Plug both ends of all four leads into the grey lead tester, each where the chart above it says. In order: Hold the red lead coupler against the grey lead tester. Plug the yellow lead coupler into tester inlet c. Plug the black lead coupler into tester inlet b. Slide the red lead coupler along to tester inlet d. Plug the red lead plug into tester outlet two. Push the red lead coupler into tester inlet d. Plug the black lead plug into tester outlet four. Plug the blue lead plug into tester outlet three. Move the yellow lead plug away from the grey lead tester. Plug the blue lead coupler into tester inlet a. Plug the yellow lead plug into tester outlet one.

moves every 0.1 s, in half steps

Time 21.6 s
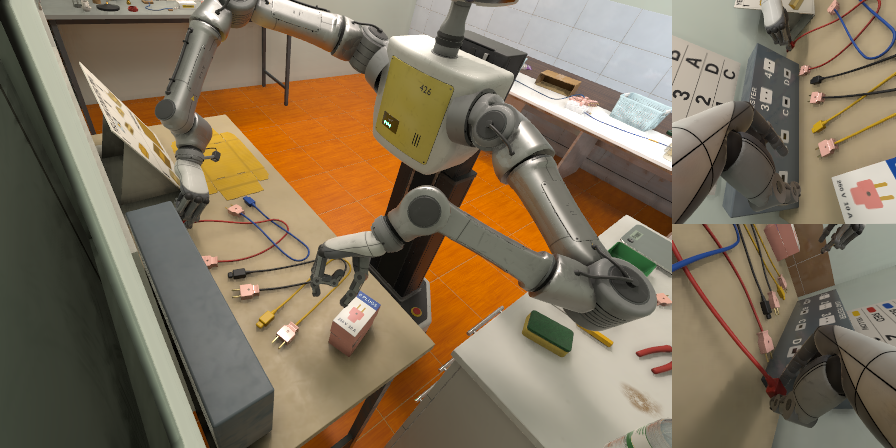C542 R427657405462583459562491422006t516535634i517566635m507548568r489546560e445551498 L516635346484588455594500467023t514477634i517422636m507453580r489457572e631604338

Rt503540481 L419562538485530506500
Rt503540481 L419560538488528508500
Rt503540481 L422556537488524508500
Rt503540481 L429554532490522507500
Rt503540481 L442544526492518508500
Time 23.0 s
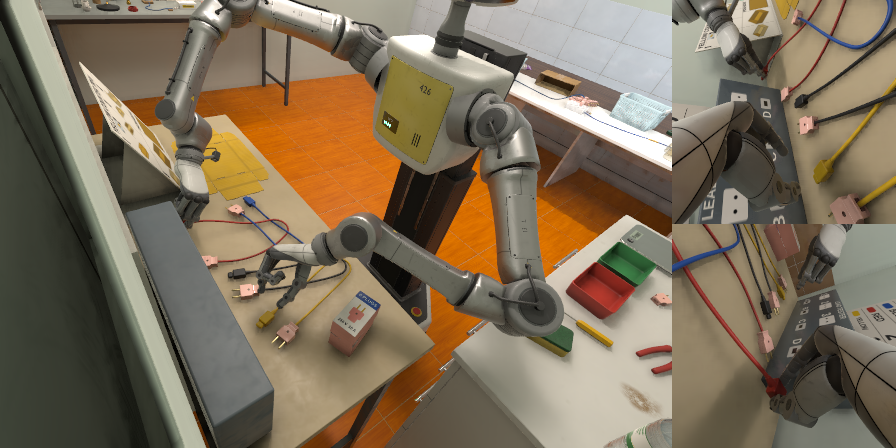C542 R427657405462583459562491422006t516535634i517566635m507548568r489546560e445551498 L490654356465580451581500442023t514477634i517422636m507453580r489457572e609626343

Rt503540481
Rt503540481
Rt503540481
Rt503540481
Rt503540481 L501500502t500499500i499503499
Rt503540481 L498510495502500499500i500503499
Rt503540481 L492524488t501491499i501511498m500500499r500500498
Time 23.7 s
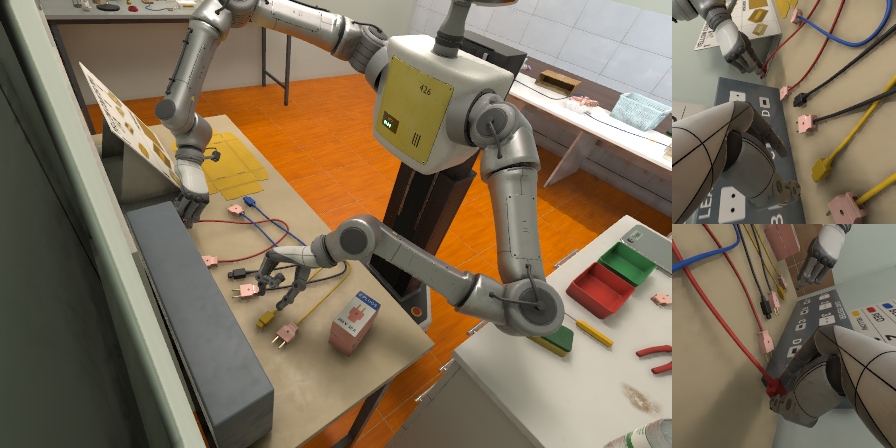C542 R427657405462583459562491422006t516535634i517566635m507548568r489546560e445551498 L490656355465580452581500442020t514476634i517425635m507453580r489457572e609626343

Rt503540481 L487536482504502498500t500499500i500501500m500500501r500500499
Rt503540481 L487544482503502497500t500498500i500501500m500500501
Rt503540481 L490542487t500502501i499496501m500500501r500500501
Rt503540481 L496536495
Rt503540481 L502528505
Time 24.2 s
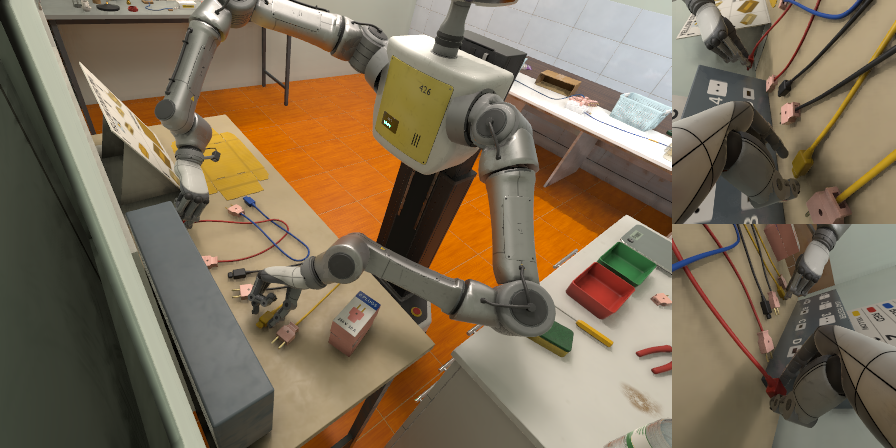C542 R427658405462583459562491422006t516535634i517566635m507548568r489546560e445551498 L487666351466582453581500441017t515473634i517426635m507453581r489457571e608629345

Rt503540481 L507522510
Rt503540481 L508510514
Rt503540481 L509502516
Rt503540481
Rt503539481 L504498505
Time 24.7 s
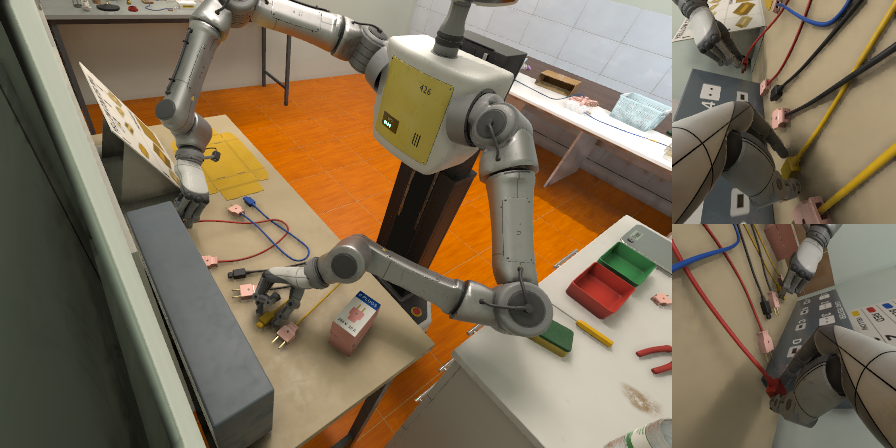C542 R427657405462583459562491422006t516535634i517566635m507548568r489546560e445551498 L489669354466582453581500441018t515473634i516426635m507453581r489457571e609632347

Rt503539481
Rt503540481
Rt503540481
Rt503540481 L501500502
Rt503539481 L499500503
Rt503539481 L499500503
Rt503539481
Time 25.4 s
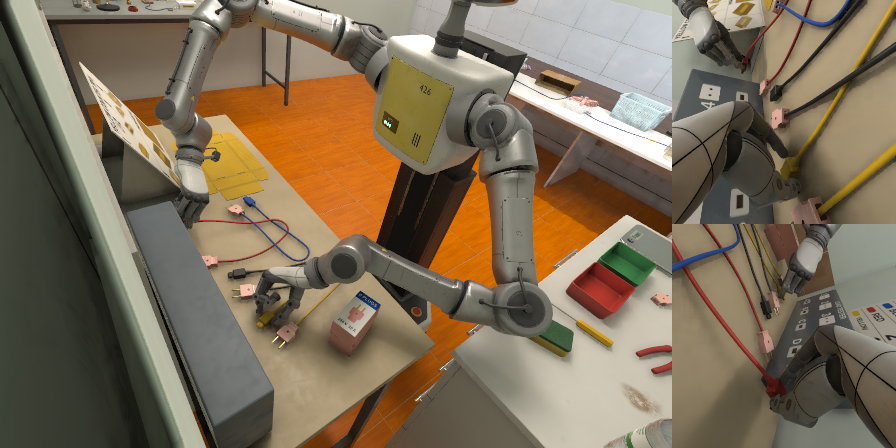C542 R427657405462583459562491422006t516535634i517566635m507548568r489546560e445551498 L488670354466582453581500441018t515473634i516426635m507453581r489457571e609632347

Rt503540481i509457474
Rt503540481
Rt503539481 Lt501497500i500502500
Rt503540481 Lt501494500i500505500
Rt503540481 Lt501494500i500505500
Rt503540481 Lt501495500i500505500
Rt503540481 Lt501495500i500506500
